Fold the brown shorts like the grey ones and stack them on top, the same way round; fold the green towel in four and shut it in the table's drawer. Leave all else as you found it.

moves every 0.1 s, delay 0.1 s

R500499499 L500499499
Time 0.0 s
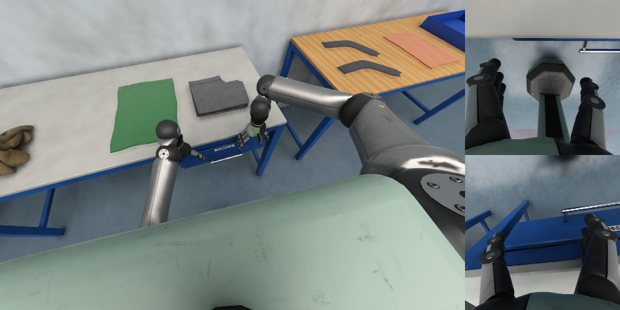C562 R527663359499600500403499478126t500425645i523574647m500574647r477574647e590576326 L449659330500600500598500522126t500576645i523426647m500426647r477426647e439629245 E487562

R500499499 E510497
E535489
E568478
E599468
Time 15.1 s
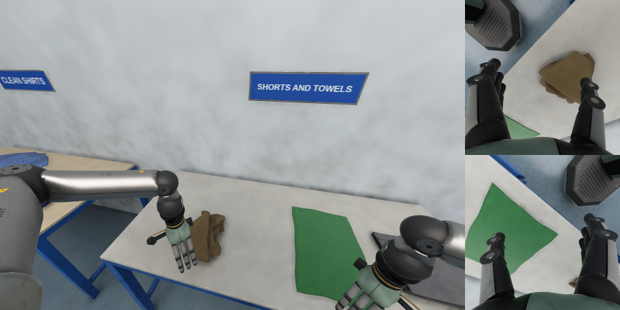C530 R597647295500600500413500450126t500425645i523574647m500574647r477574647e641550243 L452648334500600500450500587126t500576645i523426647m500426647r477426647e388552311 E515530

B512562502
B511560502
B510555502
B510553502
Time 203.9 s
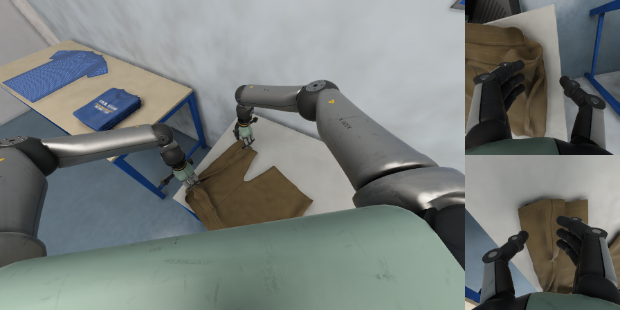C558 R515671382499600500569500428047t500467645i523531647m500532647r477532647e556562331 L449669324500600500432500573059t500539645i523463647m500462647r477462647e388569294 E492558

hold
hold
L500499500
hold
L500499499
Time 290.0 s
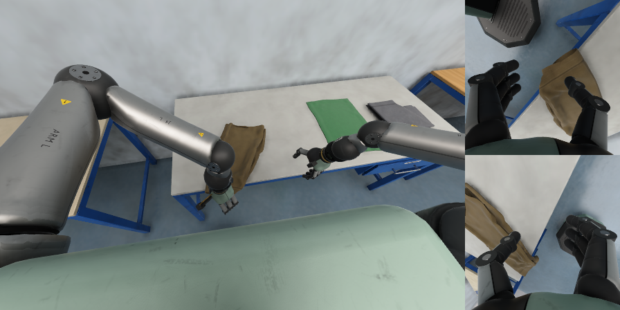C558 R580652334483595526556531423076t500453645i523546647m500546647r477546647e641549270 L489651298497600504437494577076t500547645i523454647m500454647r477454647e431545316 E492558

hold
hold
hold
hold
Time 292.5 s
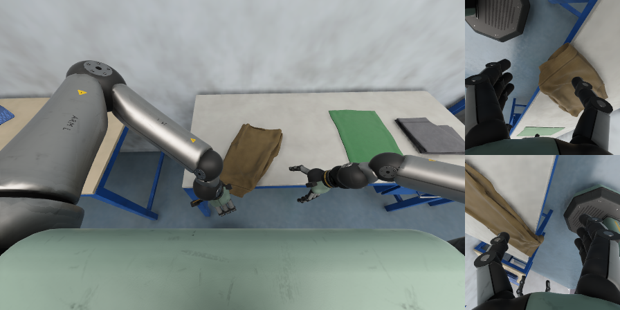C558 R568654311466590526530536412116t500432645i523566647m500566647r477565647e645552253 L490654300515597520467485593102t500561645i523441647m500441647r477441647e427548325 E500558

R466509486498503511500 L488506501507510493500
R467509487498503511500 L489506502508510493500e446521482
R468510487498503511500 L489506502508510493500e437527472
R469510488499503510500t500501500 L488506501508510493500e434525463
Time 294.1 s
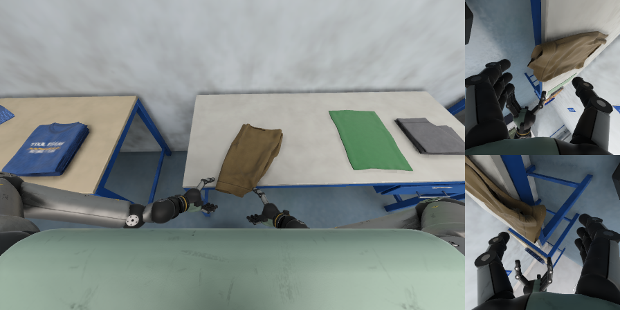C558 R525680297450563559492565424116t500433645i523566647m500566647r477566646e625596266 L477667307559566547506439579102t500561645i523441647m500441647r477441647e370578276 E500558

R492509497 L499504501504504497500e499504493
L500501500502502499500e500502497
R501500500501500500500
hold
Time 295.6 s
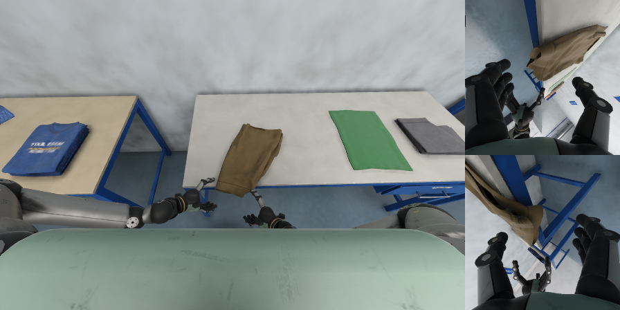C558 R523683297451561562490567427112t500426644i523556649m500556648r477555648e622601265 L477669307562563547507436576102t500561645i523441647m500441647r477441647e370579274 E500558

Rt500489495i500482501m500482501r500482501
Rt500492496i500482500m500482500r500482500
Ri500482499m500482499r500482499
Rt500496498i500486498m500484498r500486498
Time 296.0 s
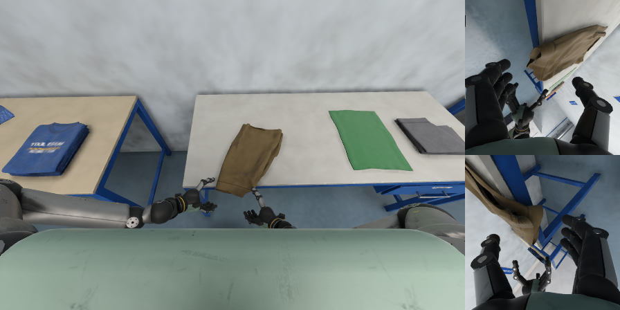C558 R523683297451561562490567427103t500416640i523537650m500537649r477537649e622601265 L477669307562563547507436576102t500561645i523441647m500441647r477441647e370579274 E500558

Ri500491497m500485498r500491498
Ri500495498m500487499
Rt500498499m500488499r500498499
Rt500497499m500491499
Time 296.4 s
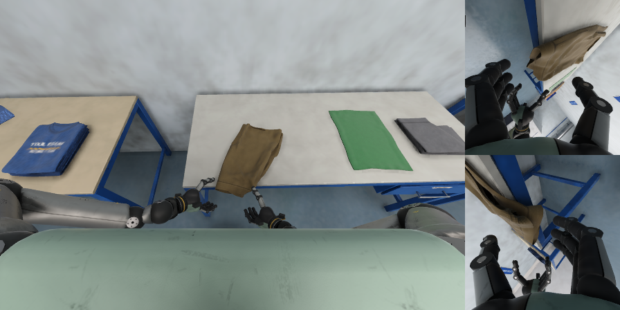C558 R523683297451561562490567427088t500413638i523525647m500518648r477525647e622601265 L477669307562563547507436576102t500561645i523441647m500441647r477441647e370579274 E500558

Lt500503502i500509500m500509500r500508500
Rt500497499 Li500518501m500518501r500518501
Rt500495497 Lt500504500i500518501m500518501r500518501
Lt500507499i500518500m500515501r500518500
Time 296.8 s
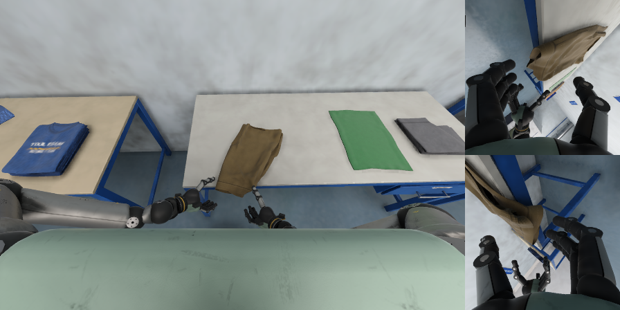C558 R523683297451561562490567427086t500409637i523525647m500513647r477525646e622600265 L477669307562563547507436576092t500564646i523455648m500455647r477455648e370579274 E500558

Rt500498499 Lt500507499i500514499m500513501r500517499
Lt500506499m500513501r500516499
Rt500501500 Lt500506499m500513500
Rt500501500 Lt500507499m500513500
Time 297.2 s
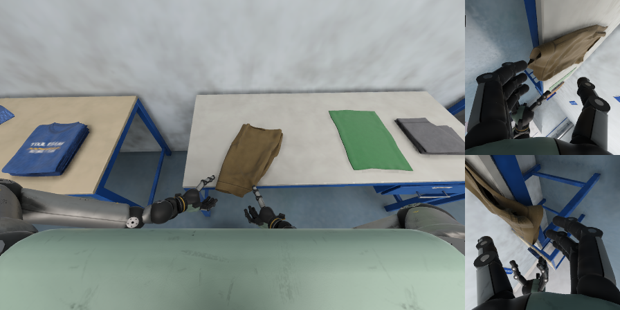C558 R523683297451561562490567427088t500407635i523525647m500513647r477525646e622600265 L477669307562563547507436576084t500572645i523468647m500470648r477473647e370579274 E500558

Rt500500499 Lt500507499m500513499
Rt500498499 Lt500508498m500513499
Lt500510495m500510498
Lt500512493m500506499
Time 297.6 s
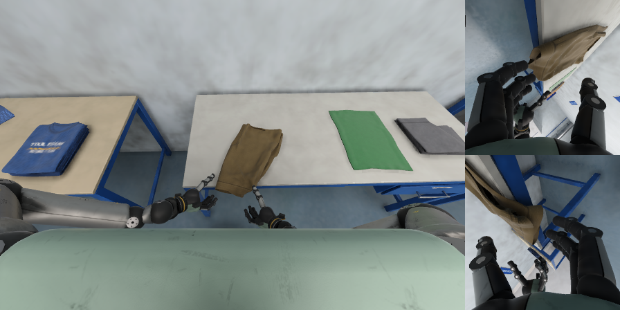C558 R523683297451561562490567427089t500406634i523525647m500513647r477525646e622600265 L477669307562563547507436576079t500581643i523469647m500484647r477475647e370579274 E500558

Rt500501501 Lt500508495
L501500499t500506496
R498503499501500500500 L502504498501500500500t500503498
R496508498503500500500 L504510497503500500500e505513497
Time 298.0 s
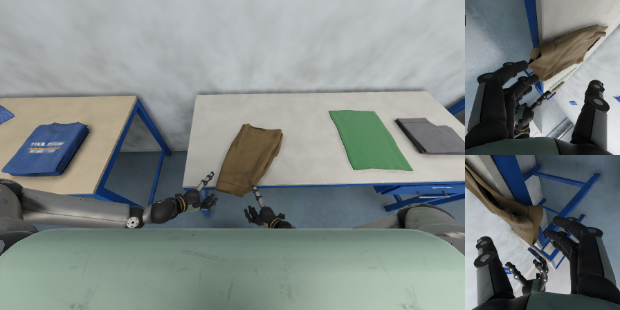C558 R523684297451561563490567427089t500407635i523525647m500513647r477525646e621601265 L477669307562563547507435576085t500590637i523469647m500487647r477475647e371580275 E500558

R494512497505499499500 L505515497504499499500e507520494
R493514496506499499500 L506517496505499499500e510522495
R493515497506499500500 L507519496505500500500
R492517497506499499500 L508521496506500500500
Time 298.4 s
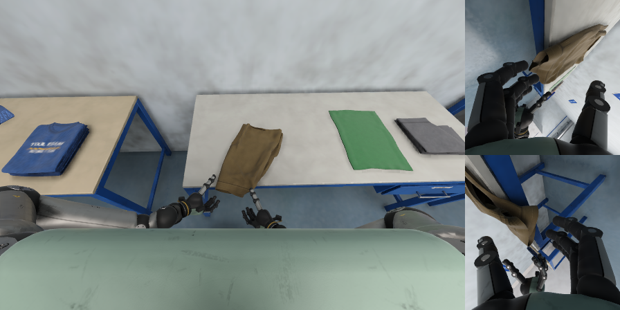C558 R520690296450556567491573433088t500407635i523525647m500513647r477525646e615608263 L480677306562559552506430572086t500591637i523469647m500487647r477475647e375589273 E500558

R492518496506499499500 L508521496506500500500
R492517496507500500500 L508521496506499500500
R493516497506500499500 L508519496505499499500
R493515497505499499500 L507518496505500499500
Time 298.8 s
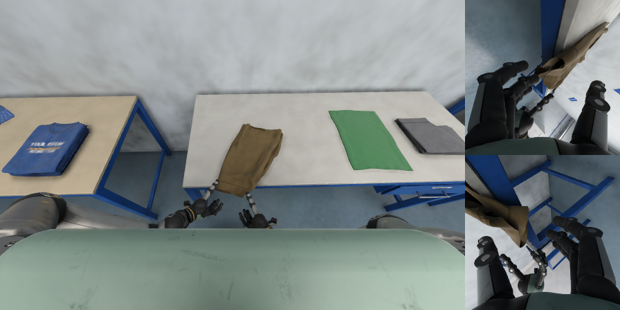C558 R516697295451550571493579440088t500407635i523525647m500513647r477525646e607615260 L483686305563553557505424565086t500591637i523469647m500487647r477475647e382599272 E500558

R494512498505499499500t500499499 L506516497504500500500
R496510497504500499500 L504512498503500500500
R498506498502500500500 L502507498
hold
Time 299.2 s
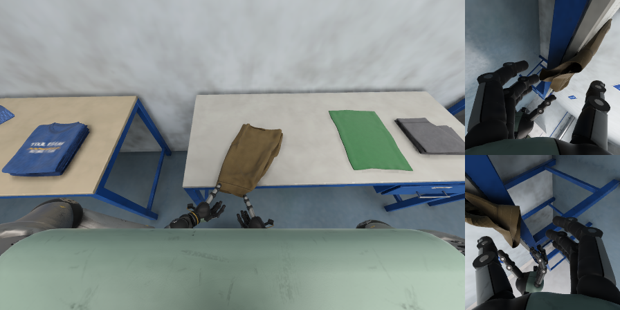C558 R514702295450546574494583444089t500407635i523525647m500513647r477525646e602619257 L485692304563550559505421562086t500591637i523469647m500487647r477475647e386604270 E500558

hold
hold
R500499501502500500500t500499500 L500500501
R499499503503500500500 L500501502501500500500
R499499503504500499500 L501501503
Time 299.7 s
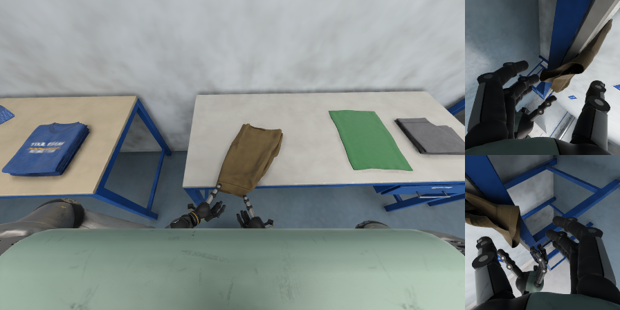C558 R514702295450544574494584446089t500406634i523525647m500513647r477525646e601619257 L485692305563550559505421561086t500591637i523469647m500487647r477475647e387604270 E500558

R499499504505500499500t500501500 L501502503
R499500505505500500500 L500502505500500501500
R499500506505500500500t500499500 L500501505
R499499508506500499500 L500501506
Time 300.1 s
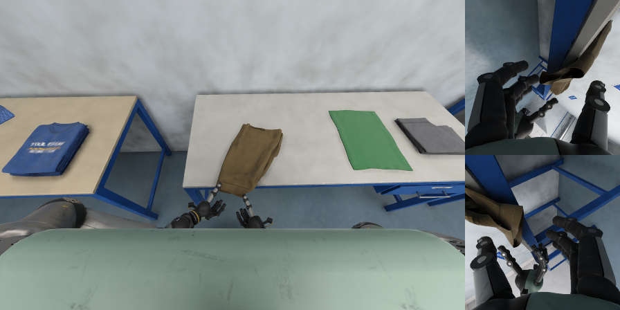C558 R514702298450539577495588452089t500407634i523525647m500513647r477525646e598621256 L485693307563551559506421561086t500591637i523469647m500487647r477475647e387604271 E500558

R499499509506500499500 L501501507
R499500511504500500500t500501501 L501500508
R500500513502500500500 L500500509
R500500516 L500500511e503498508
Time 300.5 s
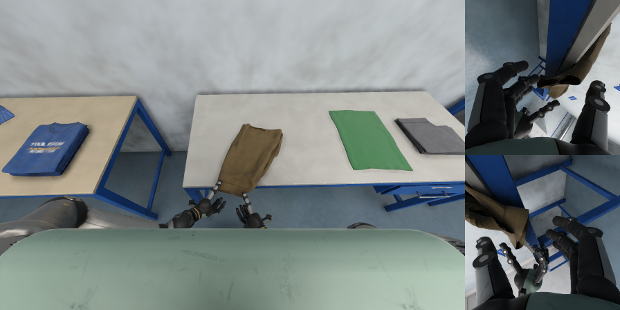C558 R513701303451535580496591458089t500406635i523525647m500513647r477525646e596622257 L486694311563551559506421561086t500591637i523469647m500487647r477475647e388604273 E500558

R500500518t500501501 L501499512
R500499520e498497513 L501499512
R500499519e498497513 L500500511
R499499516 L500500509
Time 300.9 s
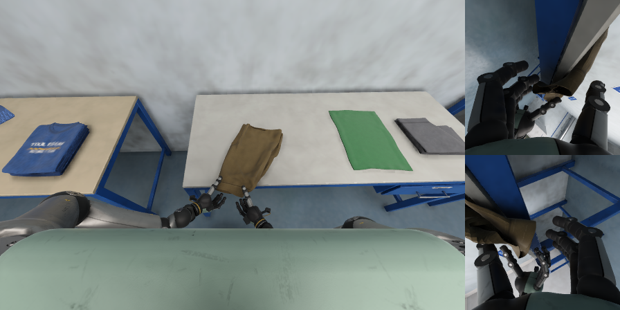C558 R513702312451535580496591458088t500407635i523525647m500513647r477525646e595621262 L486694316563551559505421561086t500591637i523469647m500487647r477475647e389603276 E500558

R500498512 L500499507
R501492510 L500496505
R501486508 L500494503
R500483504499500500500 L500492502
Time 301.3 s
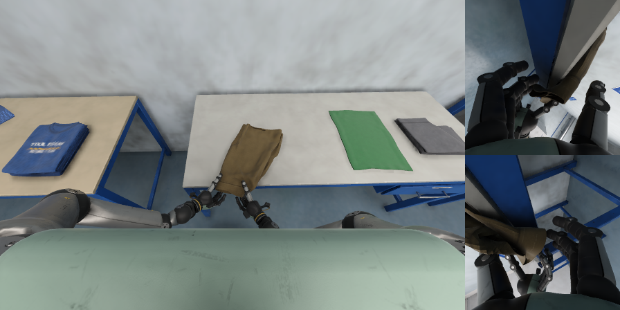C558 R513699317451535580496591458088t500407635i523525647m500513647r477525646e598619265 L486693319563551559506421561086t500591637i523469647m500487647r477475647e388602277 E500558

R500483501498500500500 L500492500
R500484500497500500500t500499499 L501492500
R500486500497500501500 L501493500
R500487500497500501500 L500493500
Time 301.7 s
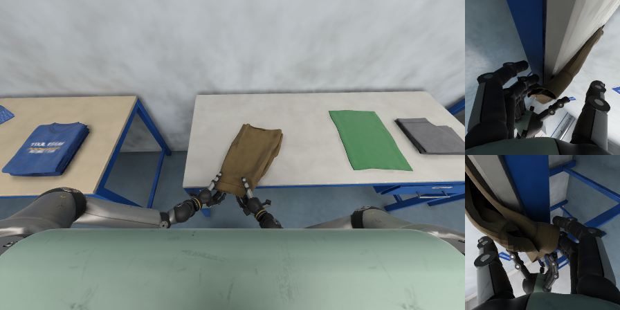C558 R513692317451538578495589454088t500407635i523525647m500513647r477525646e603615267 L486690319562551559506421561086t500591637i523469647m500487647r477475647e387601277 E500558

R501488499496500500500t500499499 L500493499
R501488499497500500500 L500493499
R500489499497500501500 L500493500
R500491498497500501500 L500494500
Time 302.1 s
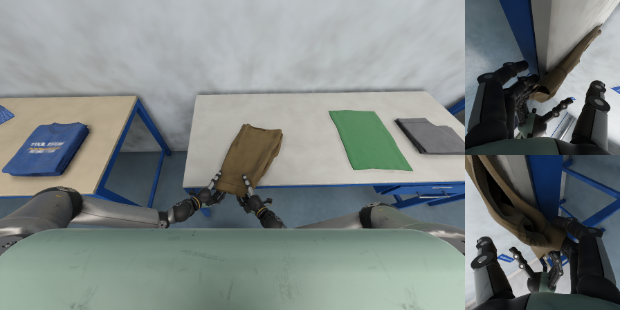C558 R513687317451542576495586449089t500406634i523525647m500513647r477525646e607611269 L486687320562551559506421561086t500591637i523469647m500487647r477475647e385599277 E500558

R501492499498500500500 L500495499
hold
hold
hold
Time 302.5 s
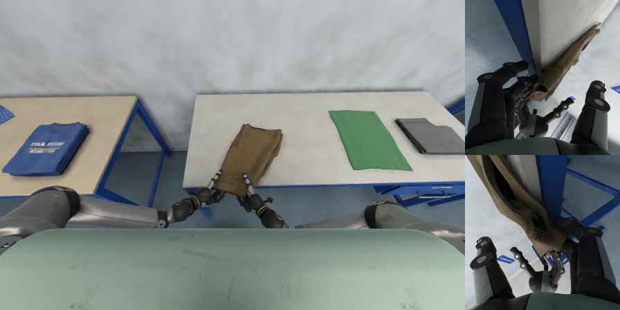C558 R513685317451543575495585447089t500406634i523525647m500513647r477525646e609610269 L486686320563551559506421561086t500591637i523469647m500487647r477475647e385598277 E500558

Rt500517509m500491498
Rt500527514
R500499499t500531514
Rt500535510e499499504
Rt500537506m500499499
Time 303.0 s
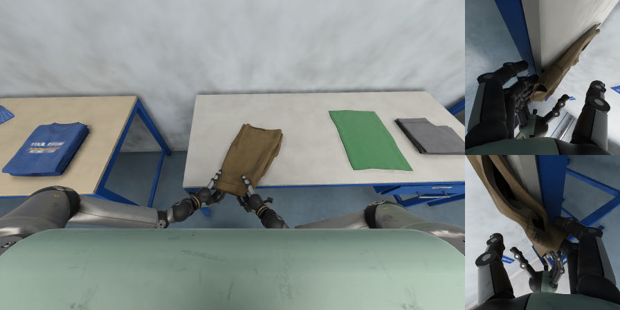C558 R513685317451543575495585447057t500430647i523525647m500505645r477525646e608610270 L486686320563551559506421561086t500591637i523469647m500487647r477475647e385599277 E500558

Rt500537502
Rt500537498
Rt500536493
Rt500534489
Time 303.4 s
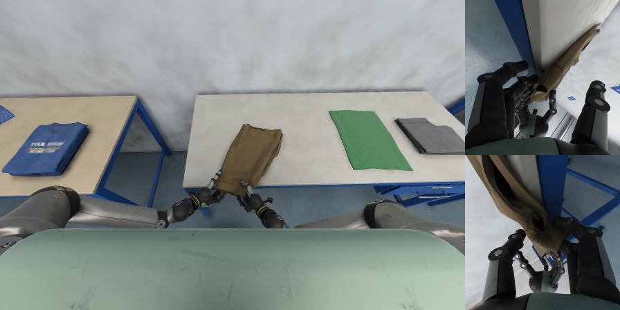C558 R513685317451543575495585448016t500471650i523525647m500505644r477525646e608610270 L486686319563551559506421561086t500591637i523469647m500487647r477475647e385599277 E500558

Rt500532485
Rt500528483
hold
hold
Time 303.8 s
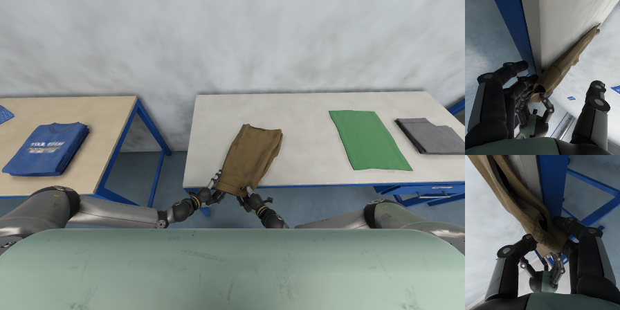C558 R513685317451543575495585448001t500496641i523525647m500514647r477525646e608610270 L486686320563551559506421561086t500591637i523469647m500487647r477475647e385599277 E500558

Rt500515489
hold
hold
hold
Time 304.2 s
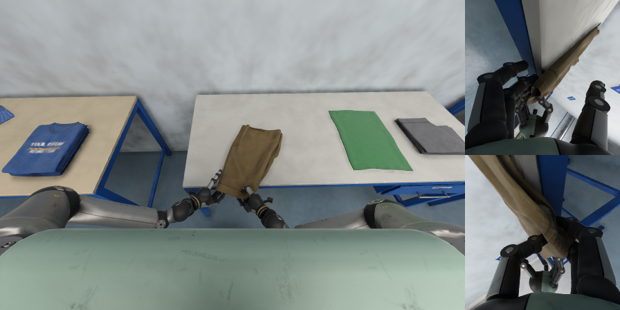C558 R513685317451543575495585448000t500505635i523525647m500518649r477525646e608610270 L486686319563551559506421561086t500591637i523469647m500487647r477475647e385599277 E500558

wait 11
R499499495500499500500
R498498491500497500500
R498497488500497500500
R498497487500497500500
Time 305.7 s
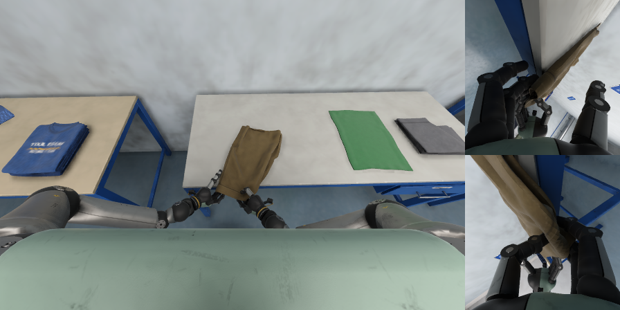C558 R513685314448544574496585447000t500505635i523525647m500518649r477525646e609609270 L486686319563551559506421561086t500591637i523469647m500487647r477475647e385599277 E500558

R498497488500497501500
R498497490500497501500
R499498494500498500500
hold
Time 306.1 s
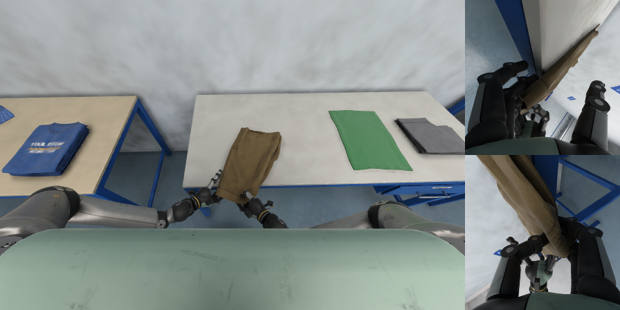C558 R512684310445543572498585447000t500505635i523525647m500518649r477525646e610609269 L486686320563551559506421561086t500591637i523469647m500487647r477475647e385599277 E500558

hold
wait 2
Rt500508494 L505497499
L509495499
L507496499
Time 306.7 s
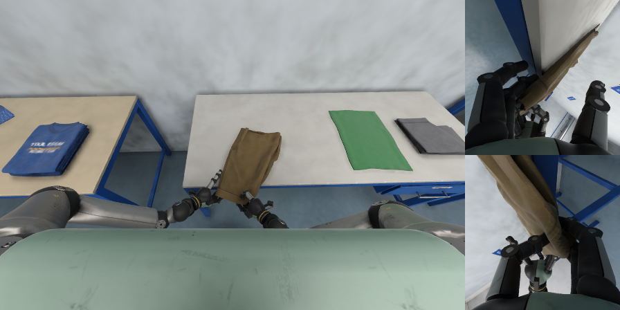C558 R512684310445543572498585447000t500505635i523525647m500518649r477525646e610609269 L487685319563551559506421561086t500591637i523469647m500487647r477475647e386599277 E500558

Rt500508494 L503498499
hold
L500499499
hold
Lt500486508m500509498
Lt500490505m500512495
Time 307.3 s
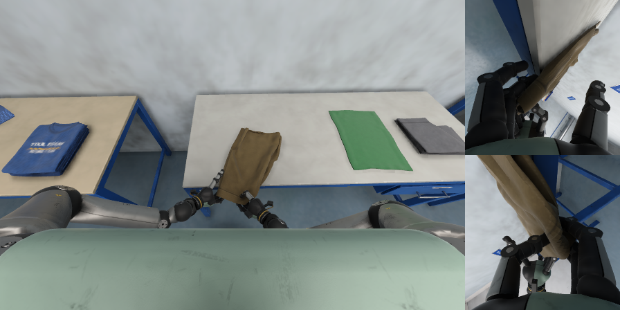C558 R512684310445543572498585447000t500506634i523525647m500519649r477525646e610609269 L488684319563551559506421561086t500590637i523469647m500487647r477475647e386599277 E500558

Lt500479510m500511495
Lt500468511
Lt500464509
Lt500463506
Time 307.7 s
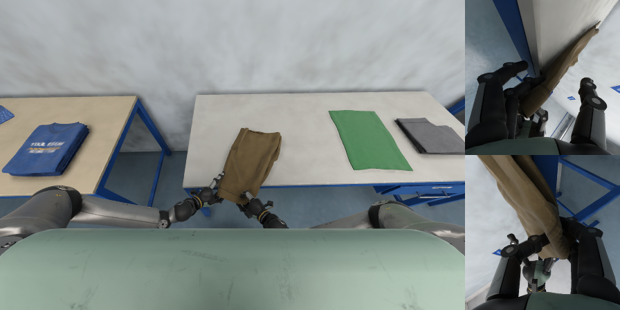C558 R512684310445543572498585447000t500506634i523525647m500519649r477525646e610609269 L488684319563551559506421561050t500566649i523469647m500498642r477475647e386599277 E500558

Lt500463501
Lt500463496
Lt500464492
Lt500467489
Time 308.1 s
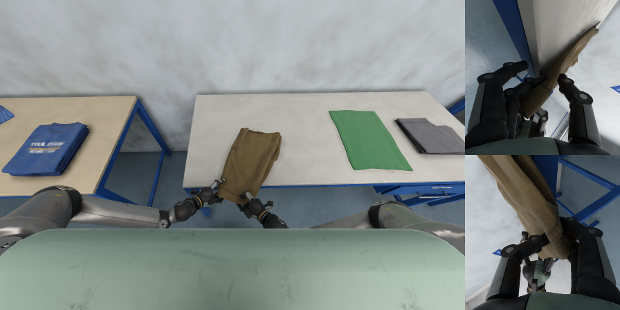C558 R512684310445543572498585447000t500506634i523525647m500519649r477525646e610609269 L488684319563551559506421561008t500525651i523469647m500498642r477475647e386599277 E500558

Lt500474487
Lt500478487
Lt500480486
Lt500481487
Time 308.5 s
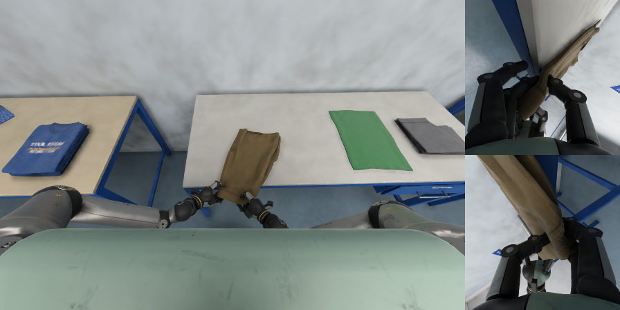C558 R512684310445543571498585447000t500506634i523525647m500519649r477525646e610609269 L488684320563551559506421561001t500508645i523469647m500489645r477475647e386599278 E500558

hold
hold
hold
hold
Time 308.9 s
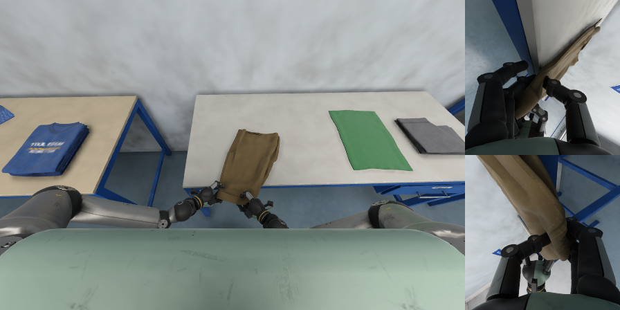C558 R512684310445543571498585447000t500506634i523525647m500519649r477525646e610609269 L488684320563551559506421561000t500504641i523469647m500486646r477475647e386599278 E500558

R503498498499500500500 L503499496
R507497497498500500500 L507499493500499500500
R511496496498500500500 L509498491
R513494496497500500500 L510496491499499500500
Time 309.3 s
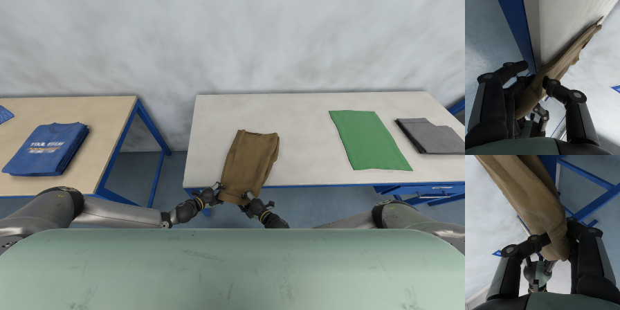C558 R515683309445545570498583445000t500506634i523525647m500519649r477525646e613607268 L491684317562551560505421561000t500503641i523469647m500486646r477475647e387601277 E500558

R513493495496501500500 L511495490
R513493495496501500500 L512495490499499500500e506505502
R514492495496500501500 L512494489499499500500e507505502
R514490495495500501500 L512493489499499500500
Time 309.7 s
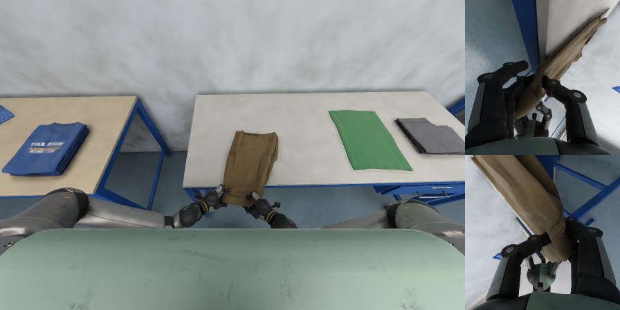C558 R521680307446550568497580440000t500506634i523525647m500519649r477525646e620601268 L496682313561552560504422563000t500503641i523469647m500485646r477475647e389603277 E500558

R513489495494500500500 L512493489497498500500
R513488495493500499500 L512491490496498500500
R512487495492500499500e517477503 L511489491493498500500
R511487495491499500500t500508494 L511489492491498501500
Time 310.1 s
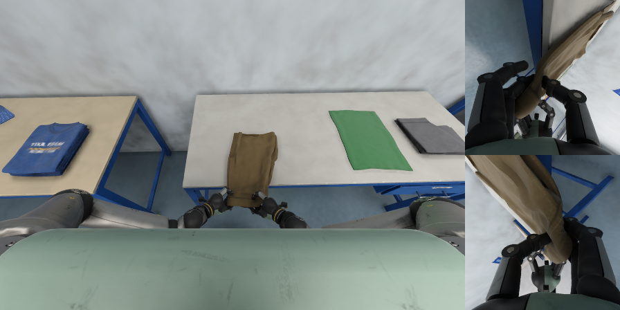C558 R526675305446557562498573431000t500506634i523525647m500519649r477525646e627592268 L501678309559556558503427568000t500503641i523469647m500485647r477475647e391604278 E500558

R510486497491499500500 L510488493491497501500
R509486497491499499500 L509487493491497501500
R508487496491499499500 L508487494491498501500
R507488497492499499500 L507488495492498501500
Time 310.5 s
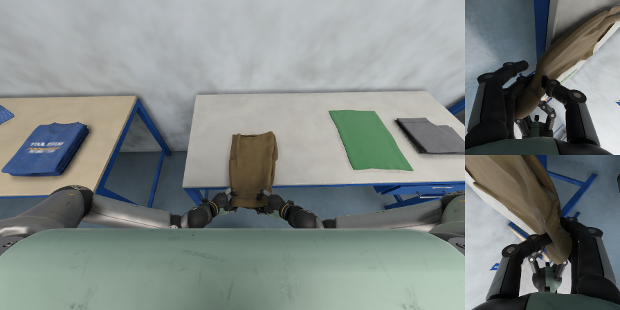C558 R530670304446565553499563422000t500507633i523525647m500520649r477525646e633581267 L505673306556565552501437578000t500502640i523469647m500485647r477475647e391603280 E500558

R505489498494499499500t500508493 L505489496493498501500
R503490498495499500500t500508492 L504491496494499500500
R502494498 L502494498
R501497499499500500500t500508493 L500498498
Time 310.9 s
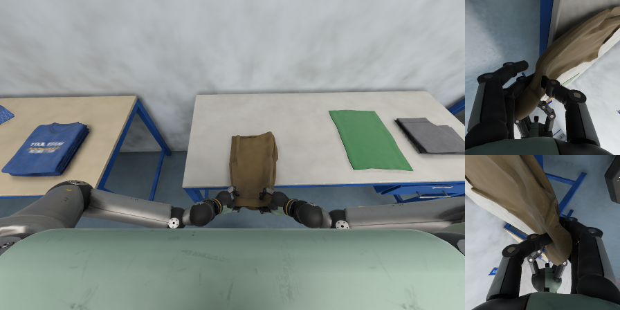C558 R532666303445569547500557418000t500507632i523525647m500520649r477525646e636575266 L507670305554569547500444583000t500502640i523469647m500485647r477475647e391601282 E500558

Rt500507494
R499499499
Rt500508492
Rt500507493
L499499499
Rt500507493 L498499499
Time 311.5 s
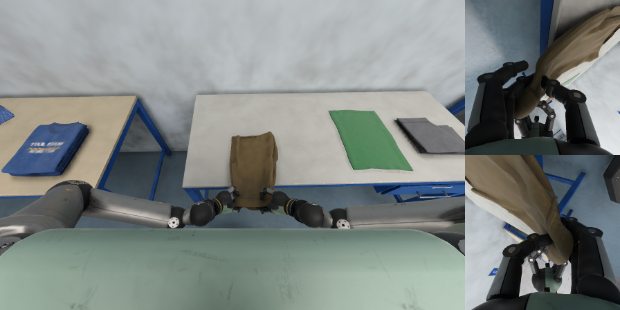C558 R532666303445569547500556417000t500508630i523525647m500520649r477525646e637575266 L507670305555569547500444583000t500502640i523469647m500485647r477475647e391601282 E500558

Rt500507492
Rt500507493
hold
hold
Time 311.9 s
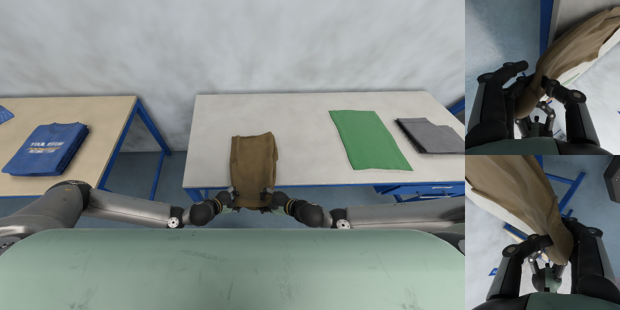C558 R532666303445569547500556417000t500509627i523525647m500519649r477525646e637575266 L507670305555569547500444583000t500502640i523469647m500485647r477475647e391601282 E500558

Rt500506493
hold
hold
Rt500505494
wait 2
Rt500504496
Rt500504497
R500497499499500500500 L500498499499500500500
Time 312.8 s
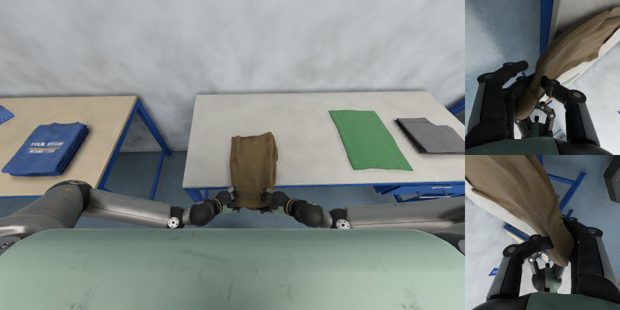C558 R532666303445569547500556417000t500511624i523525647m500518648r477525646e636575266 L507670305555569547500444583000t500502640i523469647m500485647r477475647e391601282 E500558

R500492500496501499500t500504498 L500493500496499501500
R500486501494501498500t500504499 L500487501494499502500
R500483502492501497500t500504498 L500483501493499502500e498485515
R500481503491501497500t500504496 L501481501491499502500
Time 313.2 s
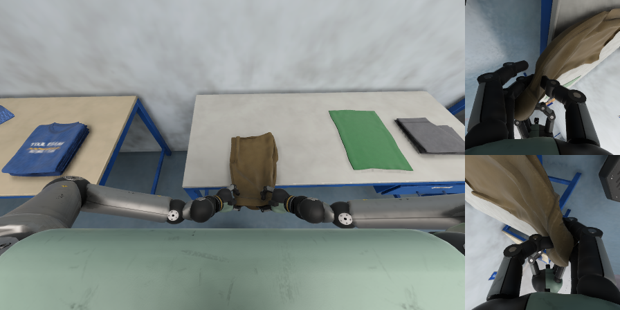C558 R532661304448574542500549413000t500511625i523525647m500518648r477525646e638570267 L507665305552574542500450587000t500502640i523469647m500484647r477475647e390597286 E500558

R500478504490501497500t500504495 L502480501490500503500
R500476504489501497500e498478517 L502478501489500503500
R500475505489502496500 L501476502488499503500e519480533
R500474505488502496500 L500475503487498504500
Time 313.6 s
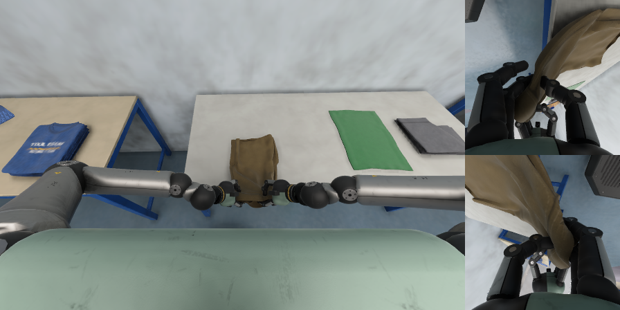C558 R532652306452582531500535406000t500512623i523525647m500517648r477525646e638562273 L508656306549582531501464593000t500501640i523469647m500484647r477475647e394590296 E500558

R500473505487501496500 L500474503487498505500
R500473505488501496500t500504497 L500474503487499505500
R500472505490501495500t500504498 L499473503489499505500e520467529
R499472505492501496500 L499473502492500504500e516466524
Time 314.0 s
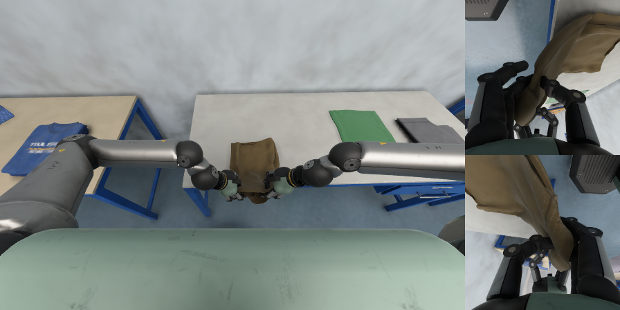C558 R533640308457589517500519402000t500512623i523525647m500517648r477525646e634552282 L507645308543589517500481598000t500501640i523469647m500484647r477475647e404579309 E500558

R498472506493501496500t500503499 L500473502493500504500e514469520
R499474505493500496500 L500474502493500504500e512469517
R499476505493500496500 L500475503493500503500e509465514
R499477505494501497500t500504496 L500477502494500503500e508464512
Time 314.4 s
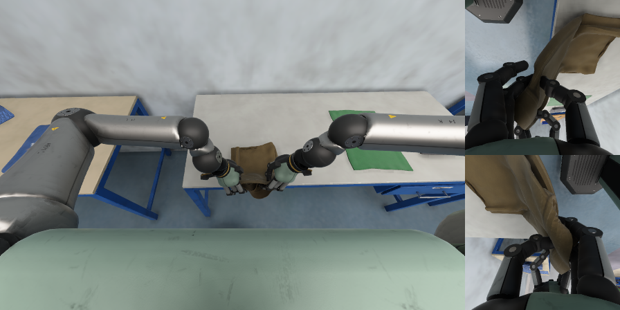C558 R533629310462592507500508400000t500512624i523525647m500518648r477525646e630544289 L508634309538592508500491600000t500501639i523469647m500484647r477475647e409564317 E500558

R499479504495501497500 L500480502495500503500e507469509
R499481503495500498500 L500482502495500502500e505476505
R498484503496500498500 L499484502495500502500e504478504
R498488502497500498500 L499487501e502484502
